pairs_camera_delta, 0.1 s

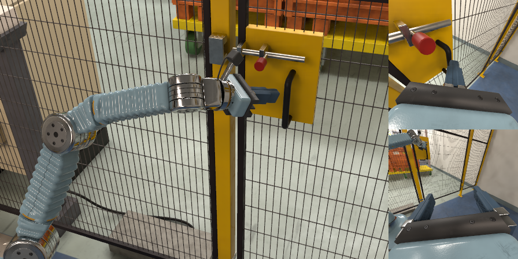R -358 407 574, 87 -26 41, 47 25 -85, 94. L 177 -77 1070, 87 -2 49, 37 67 -64, 0. Camera 1621, -5 -81 -58

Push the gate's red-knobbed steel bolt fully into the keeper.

R: position x=+0 y=+0 z=+0 rotation rx=+0.0 ry=+0.0 rz=-0.1 | L: position x=+9 y=-32 z=-29 rotation rx=+2.0 ry=+4.3 rz=-1.9 grip=+1
